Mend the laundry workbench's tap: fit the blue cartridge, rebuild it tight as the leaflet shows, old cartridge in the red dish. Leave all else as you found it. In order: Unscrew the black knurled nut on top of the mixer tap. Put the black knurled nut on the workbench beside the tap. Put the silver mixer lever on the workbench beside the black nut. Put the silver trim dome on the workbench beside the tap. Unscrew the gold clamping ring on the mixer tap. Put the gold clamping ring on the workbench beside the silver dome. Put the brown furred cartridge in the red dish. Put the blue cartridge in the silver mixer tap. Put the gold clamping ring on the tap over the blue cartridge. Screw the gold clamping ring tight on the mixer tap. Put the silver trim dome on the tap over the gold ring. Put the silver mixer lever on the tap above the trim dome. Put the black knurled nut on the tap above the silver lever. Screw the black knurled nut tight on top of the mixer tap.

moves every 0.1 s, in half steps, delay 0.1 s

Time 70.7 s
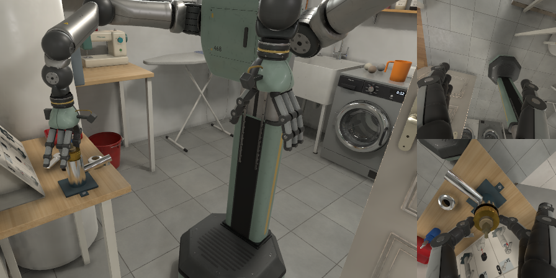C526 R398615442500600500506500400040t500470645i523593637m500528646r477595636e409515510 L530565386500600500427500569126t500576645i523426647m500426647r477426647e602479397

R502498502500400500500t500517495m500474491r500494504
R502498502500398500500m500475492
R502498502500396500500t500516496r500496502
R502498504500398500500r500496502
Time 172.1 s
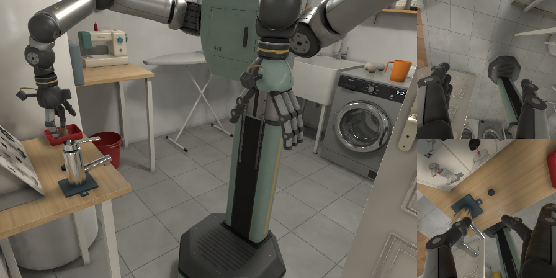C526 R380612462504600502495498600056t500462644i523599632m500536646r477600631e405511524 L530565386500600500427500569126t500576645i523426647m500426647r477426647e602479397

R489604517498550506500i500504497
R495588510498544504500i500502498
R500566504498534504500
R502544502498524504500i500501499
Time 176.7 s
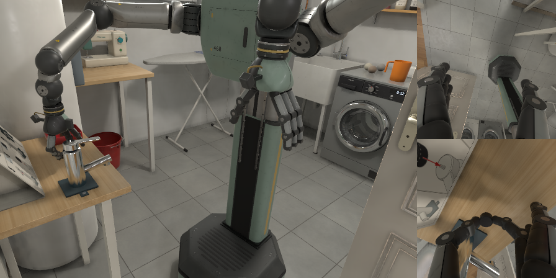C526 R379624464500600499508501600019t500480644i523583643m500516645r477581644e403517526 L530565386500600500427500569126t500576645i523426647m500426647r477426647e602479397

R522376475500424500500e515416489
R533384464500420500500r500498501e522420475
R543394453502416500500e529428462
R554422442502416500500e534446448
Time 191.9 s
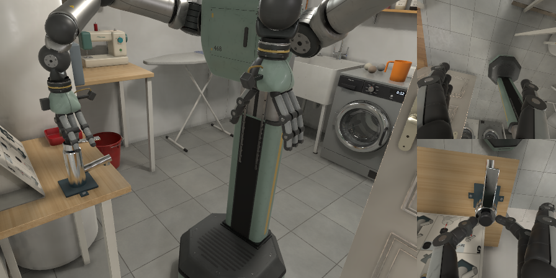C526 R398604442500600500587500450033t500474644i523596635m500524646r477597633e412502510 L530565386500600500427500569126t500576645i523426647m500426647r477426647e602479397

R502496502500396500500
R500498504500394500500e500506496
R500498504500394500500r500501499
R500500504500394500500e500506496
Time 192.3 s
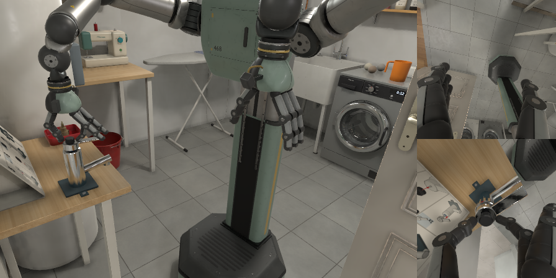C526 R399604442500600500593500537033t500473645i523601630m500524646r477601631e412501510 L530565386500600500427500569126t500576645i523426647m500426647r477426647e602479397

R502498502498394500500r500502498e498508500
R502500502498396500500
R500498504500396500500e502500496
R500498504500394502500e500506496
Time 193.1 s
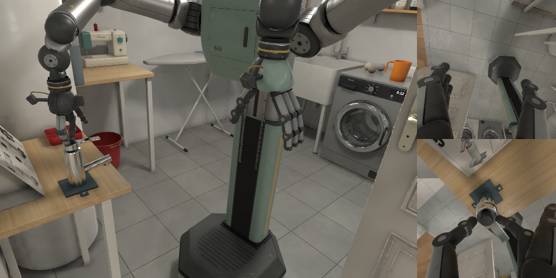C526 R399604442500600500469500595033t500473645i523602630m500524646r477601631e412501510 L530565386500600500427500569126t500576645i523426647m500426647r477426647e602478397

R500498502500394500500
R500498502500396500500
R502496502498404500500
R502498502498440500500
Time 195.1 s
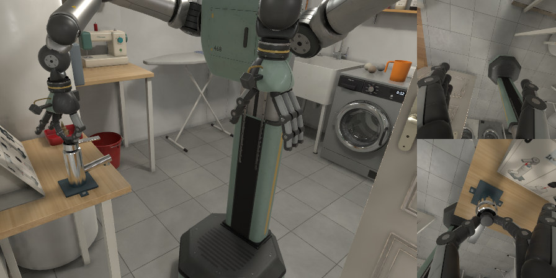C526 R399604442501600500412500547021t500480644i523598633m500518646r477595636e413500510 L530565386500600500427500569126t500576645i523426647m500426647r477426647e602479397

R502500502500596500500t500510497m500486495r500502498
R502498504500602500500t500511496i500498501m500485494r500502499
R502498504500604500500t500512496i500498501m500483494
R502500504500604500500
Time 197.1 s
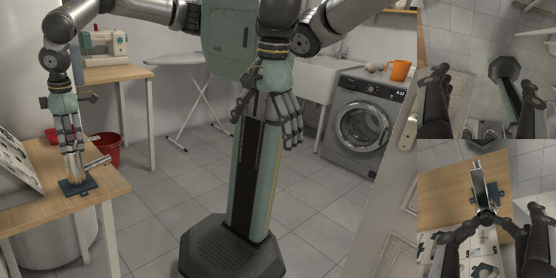C526 R398604442500600500520500402019t500481644i523579645m500518646r477579644e409509512 L530565386500600500427500569126t500576645i523426647m500426647r477426647e602479397

R502496502500602500500e505498490
R502496502500602500500e502500496
R500496502498604500500e500504498
R500496502498604500500
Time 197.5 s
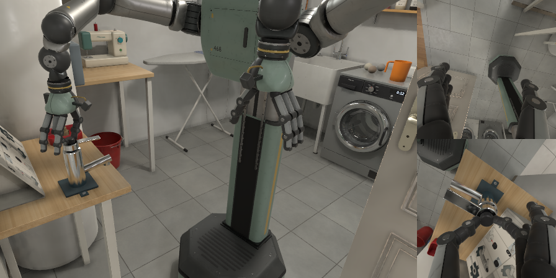C526 R398604442500600501453500412019t500481644i523579645m500518646r477578645e409508512 L530565386500600500427500569126t500576645i523426647m500426647r477426647e602479397

R502496502500594500500e502502494
R502496502500558500500
R502496502500520500500
hold
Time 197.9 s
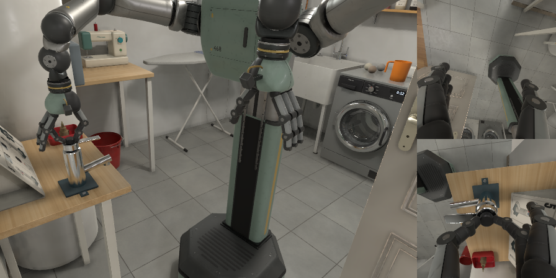C526 R398604442500600501419501441019t500481644i523579645m500518646r477578645e409509512 L530565386500600500427500569126t500576645i523426647m500426647r477426647e602479397

hold
hold
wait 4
R502494502500496500500t500511496m500483494
R502494502500490500500t500501500m500499500
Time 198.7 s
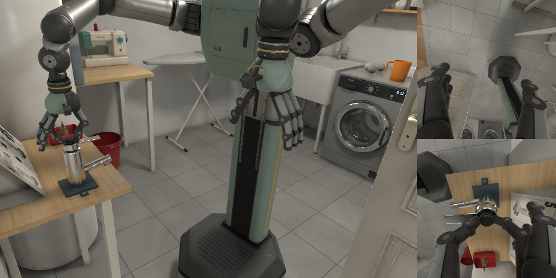C526 R399604442500600501420501439020t500481644i523579645m500518646r477578645e409509512 L530565386500600500427500569126t500576645i523426647m500426647r477426647e603479397

R500496502500480500500t500499500m500501500
R500496502498464500500e504490494
R502496502500436500500t500500499m500500499
R502498502500412502500t500500499m500500499
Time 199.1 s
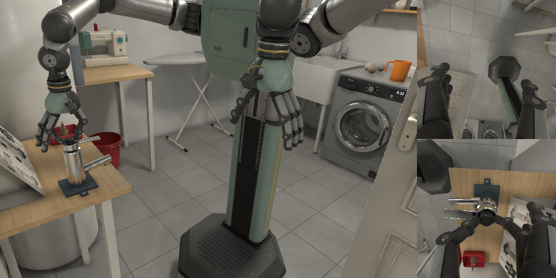C526 R399603442500600500441501419024t500478645i523579645m500520646r477578645e410506511 L530565386500600500427500569126t500576645i523426647m500426647r477426647e602479397

R502500504500400500500t500497500m500504500e511476491
R500498504500398500500t500496500m500504500
R500498502500398500500
R502500502500398500500i500511494r500511494e505498492
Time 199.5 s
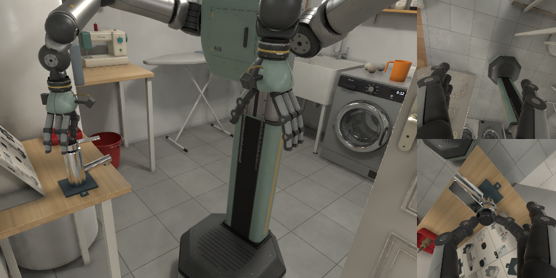C526 R398603442500600500514501401030t500475644i523579645m500523646r477578645e412501510 L530565386500600500427500569126t500576645i523426647m500426647r477426647e602479397

R502498502500396500500i500515491r500517491e498510498
R502498504500398500500i500515491m500501500r500516490
R502500504500398500500t500499500i500513491r500514490e502500496
R502498502500398500500i500510492m500501501r500509493
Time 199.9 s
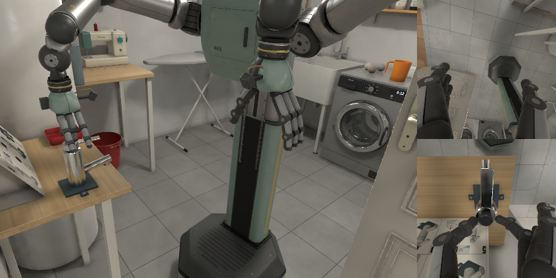C526 R399603442499600500581500441032t500474644i523595635m500524646r477595635e412502510 L530565386500600500427500569126t500576645i523426647m500426647r477426647e602479397

R500498504500398500500r500507495e500504498
R500498504500398500500i500504497e498510498
R500500504500398500500
R502498502500398500500i500501499r500500499e502502494
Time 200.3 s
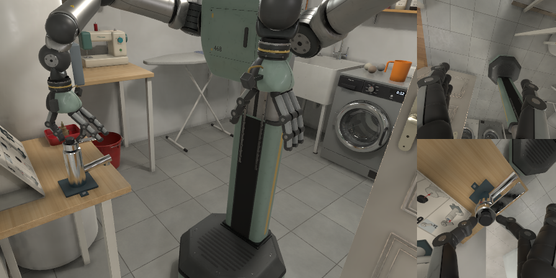C526 R399603442500600500597500525034t500474644i523603629m500525647r477602630e412501510 L530565386500600500427500569126t500576645i523426647m500426647r477426647e602479397

R502498502500398500500
R500498502500398500500r500501499e500506496
R500498502500396502500
R500500504500400500500e500504498
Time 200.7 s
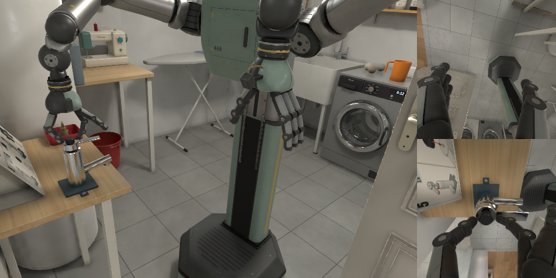C526 R399603442500600500551500586034t500474644i523602629m500525647r477603629e412501510 L530565386500600500427500569126t500576645i523426647m500426647r477426647e602479397

R500498504500398500500e498508500
R500498504500396500500
R502500504500398500500e500506498
R502498502498398500500
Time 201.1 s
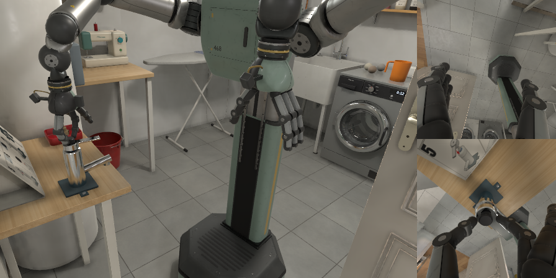C526 R399603442500600500484500599034t500474644i523602629m500525647r477603629e412502511 L530565386500600500427500569126t500576645i523426647m500426647r477426647e602479397

R500498502500400500500e502500496
R500498502500398500500e503502492
R500500502500398500500e500508494
R500498502500404500500
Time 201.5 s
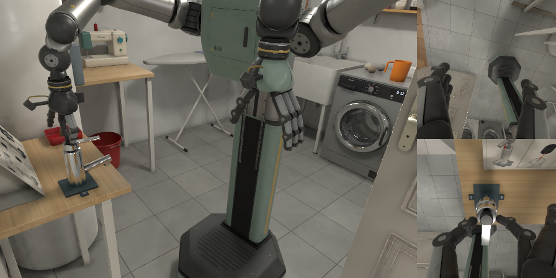C526 R399603442500600500420500560034t500474644i523602629m500525647r477603629e412502510 L530565386500600500427500569126t500576645i523426647m500426647r477426647e602479397

R500498504500440500500
hold
hold
R502498502500500500500
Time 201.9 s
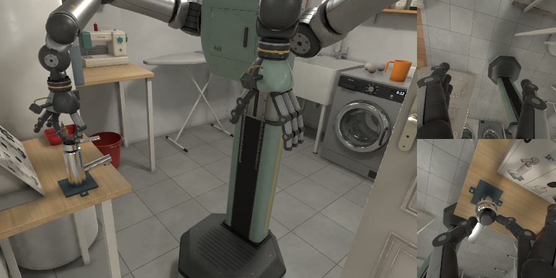C526 R399603442500600500407500536034t500474644i523602629m500525647r477603629e412500510 L530565386500600500427500569126t500576645i523426647m500426647r477426647e602479397

hold
Rt500501501m500497500
Rt500504501m500494500
Rt500508500
Rt500505500m500494500
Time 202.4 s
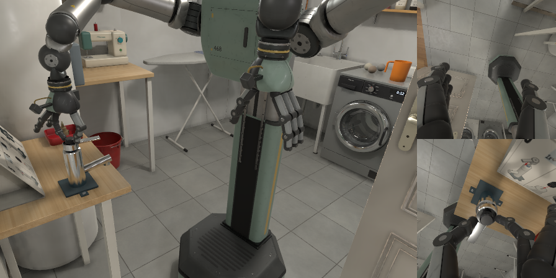C526 R399603442500600500407500536028t500475645i523602629m500522647r477603629e412500510 L530565386500600500427500569126t500576645i523426647m500426647r477426647e602479397

Rt500506500m500494500
Rt500501500m500497499
Rt500511496i500497503m500482493r500497503
Rt500521490i500495504m500468483r500494505
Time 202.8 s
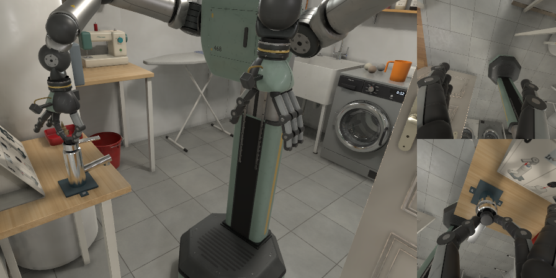C526 R399603442500600500407500536023t500479645i523602629m500520647r477603629e412500510 L530565386500600500427500569126t500576645i523426647m500426647r477426647e602479397

R500500502500504500500t500525488i500494505m500463479r500494505
R500498502500528500500i500494505r500494505
R500496502498554500500t500525488i500494505m500463479r500494505
R500496502498578500500i500493505m500462478r500494505
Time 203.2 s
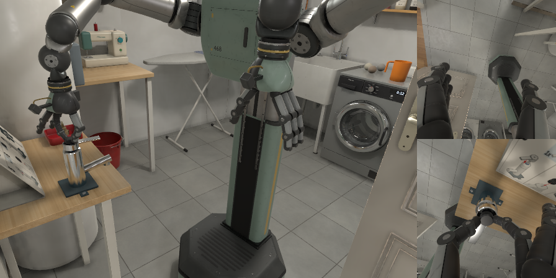C526 R399604442500600500413500550019t500481644i523596635m500518646r477596635e412502511 L530565386500600500427500569126t500576645i523426647m500426647r477426647e602479397

R500498504500596500500i500493505r500494504
R500498502500604500500i500493504r500496503
R500496502500604500500i500493504r500497502
R500496504500604500500i500494503r500497502e498516496
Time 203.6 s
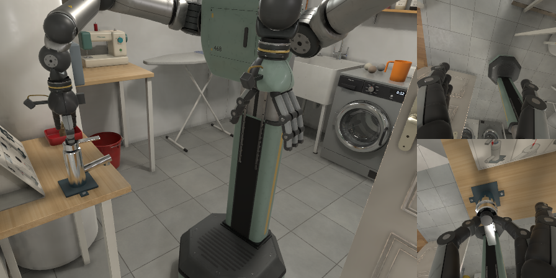C526 R399604442500600500468501595019t500481644i523587641m500518646r477590639e410507512 L530565385500600500427500569126t500576645i523426647m500426647r477426647e602479397

R500498504500604500500i500494503r500499501e502502494
R500498504500602500500
R500496504500602500500i500495502m500463479e502500494
R500496506500604500500
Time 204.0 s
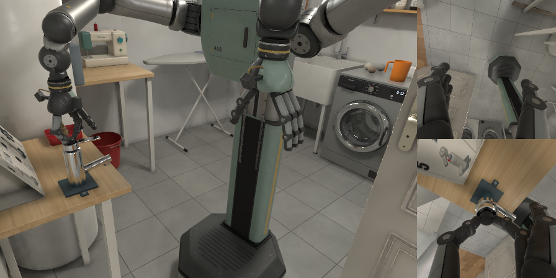C526 R399604442500600499553501585019t500481644i523580644m500518646r477588641e410508512 L530565385500600500427500569126t500576645i523426647m500426647r477426647e603479397

R500496506500604500500e502498494
R502498506500604500500
R502496506500600500500e505498490
R502498506500582500500
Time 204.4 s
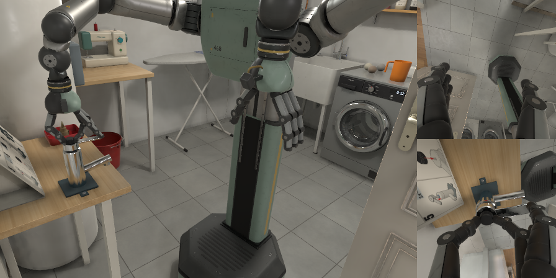C526 R398604442500600499595501531019t500481644i523578645m500517646r477588641e409508512 L530565385500600500427500569126t500576645i523426647m500426647r477426647e603479397

R502496506500564500500
R502496506500556498500e505496490
R504498506502554500500
R504496506500552500500
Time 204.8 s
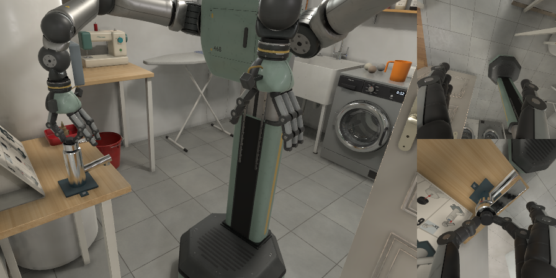C526 R398604442499600500597501477019t500481644i523578645m500518646r477588641e410508512 L530565385500600500427500569126t500576645i523426647m500426647r477426647e603479397

R504496506500552500500e500506498
R504498506500552500500e505494492
R504496506500554500500
R504496504500554500500
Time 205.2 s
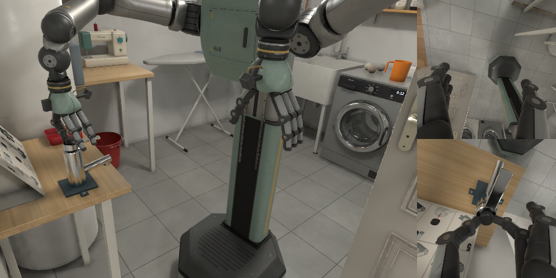C526 R398604442499600500580501440019t500481644i523578645m500518646r477588641e409508512 L530565385500600500427500569126t500576645i523426647m500426647r477426647e603479397

R504496504500554498500e505496492
R504496504500554498500
R506496504500552500500e505498490
R506496504500552500500
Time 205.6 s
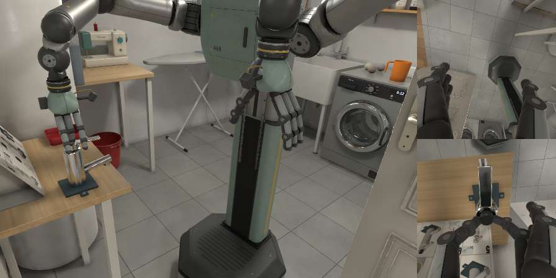C526 R398604442499600500549500413019t500481644i523578645m500518646r477588641e410508512 L530565386500600500427500569126t500576645i523426647m500426647r477426647e603479397

R506496504500554500500e502502494
R504496504500554500500e505494492
R506496504500554500500
R506496502500554498500
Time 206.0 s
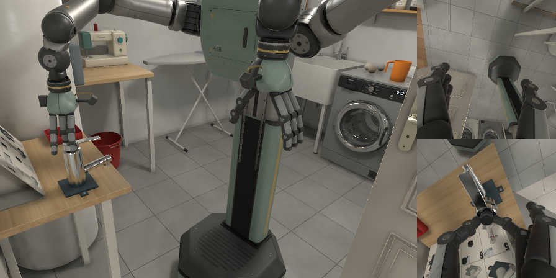C526 R398604442499600500515500401019t500481644i523578645m500518646r477588641e409508512 L530565386500600500427500569126t500576645i523426647m500426647r477426647e603479397

R504496502500554498500e503506492
R506496502500552500500e505494492
R506496502500552500500
R504496502500552500500e502502494
